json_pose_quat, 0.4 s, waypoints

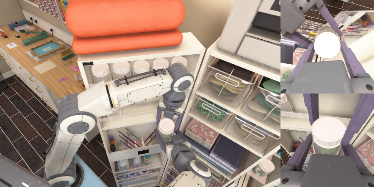R 642 -44 93, 55 69 -47, 79 -62 0, 67. L 641 -45 136, 0 0 -100, -32 95 0, 59. Camera 301 -180 680, 54 43 -73, 64 -77 2
{"right": {"position": [0.642, -0.044, 0.093], "rotation": [0.224, -0.770, -0.377, -0.464], "gripper": 0.067}, "left": {"position": [0.641, -0.045, 0.136], "rotation": [0.002, -0.161, 0.987, 0.001], "gripper": 0.059}}

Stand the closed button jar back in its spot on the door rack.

{"right": {"rotation": [0.224, -0.770, -0.376, -0.464], "gripper": 0.057}, "left": {"position": [0.641, -0.045, 0.144], "gripper": 0.072}}
